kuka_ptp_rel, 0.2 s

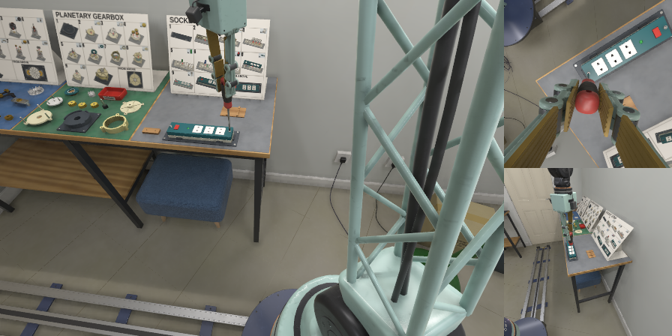R joints -5 18 108 0 54 70, 675 60 216, 0 0 -100, 91 42 0, 31. Torso joints 18. Base. Camera 53 185 591, 61 -20 -77, -32 -95 0

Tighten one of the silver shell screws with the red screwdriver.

PTP_REL {A1 0.00, A2 0.19, A3 -0.27, A4 0.19, A5 0.41, A6 17.26}
GRIP(21.8)
